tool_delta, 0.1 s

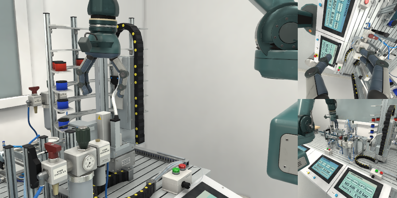R -105 105 660, -5 100 2, -96 -5 26, 65, tips 0 -43 122, 10 36 123, -10 36 123. Camera 1333, 0 19 98, 100 0 0

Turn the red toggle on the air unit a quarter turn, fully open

R502552529495501552487t500508500i500495500m500495500
